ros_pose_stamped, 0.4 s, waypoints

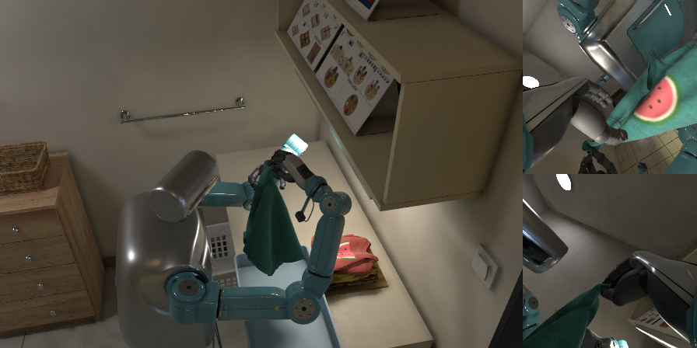R 369 -3 580, -46 79 -41, -21 35 91, 0, tips 15 41 123, 20 56 125, 4 54 124. L 370 67 450, -14 -99 0, 99 -14 0, 61, tips 15 -9 124, 21 -85 125, 4 -86 125. Base. Camera 136 -1081 1378, 14 79 -60, 98 -20 -3
right_pose: {position: {x: 0.3687, y: -0.0026, z: 0.5800}, orientation: {x: 0.220, y: -0.810, z: -0.525, w: 0.140}}
right_gripper: {position: 0.0000}
right_thumb: {thumb_x: 0.0149, thumb_y: 0.0409, thumb_z: 0.1226}
right_index: {index_x: 0.0204, index_y: 0.0562, index_z: 0.1251}
right_middle: {middle_x: 0.0044, middle_y: 0.0540, middle_z: 0.1240}
left_pose: {position: {x: 0.3698, y: 0.0666, z: 0.4504}, orientation: {x: 0.533, y: 0.466, z: -0.532, w: 0.464}}
left_gripper: {position: 0.0614}
left_thumb: {thumb_x: 0.0152, thumb_y: -0.0088, thumb_z: 0.1242}
left_index: {index_x: 0.0211, index_y: -0.0848, index_z: 0.1252}
left_middle: {middle_x: 0.0039, middle_y: -0.0857, middle_z: 0.1253}
base: {forward: 0.0000, left: 0.0000, turn_left: 0.000}

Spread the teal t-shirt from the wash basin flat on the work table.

right_pose: {position: {x: 0.3687, y: -0.0026, z: 0.5801}, orientation: {x: 0.220, y: -0.810, z: -0.525, w: 0.140}}
right_thumb: {thumb_x: 0.0170, thumb_y: 0.0532, thumb_z: 0.1175}
right_index: {index_x: 0.0201, index_y: 0.0452, index_z: 0.1209}
right_middle: {middle_x: 0.0046, middle_y: 0.0516, middle_z: 0.1226}
left_pose: {position: {x: 0.3690, y: 0.0581, z: 0.4490}, orientation: {x: 0.533, y: 0.466, z: -0.532, w: 0.464}}
left_gripper: {position: 0.0595}
left_thumb: {thumb_x: 0.0152, thumb_y: -0.0104, thumb_z: 0.1243}
left_index: {index_x: 0.0211, index_y: -0.0833, index_z: 0.1252}
left_middle: {middle_x: 0.0039, middle_y: -0.0841, middle_z: 0.1252}
